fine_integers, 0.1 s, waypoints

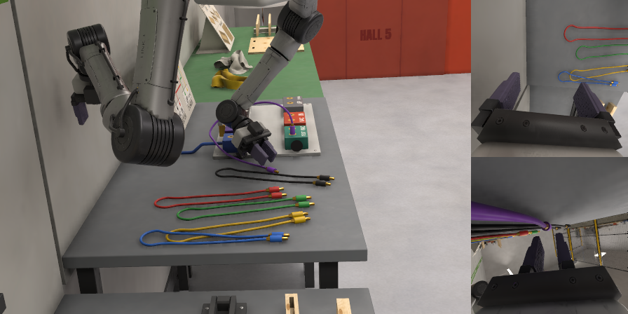R 209 -237 43, -82 16 -55, -19 -98 0, 24. L 308 223 275, 13 -20 -97, -86 -51 -1, 94. Base. Camera -772 1081 665, 60 -72 -35, -78 -62 -6
20874,-23676,4301,-26755,2656,14443,2360,30774,22254,27456,26124,-15003,3302,9400,0,0,0

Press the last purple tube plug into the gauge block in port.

20322,-23534,2803,-26791,2603,14428,2360,30872,22273,27433,26189,-14944,3230,9400,4,-32,6
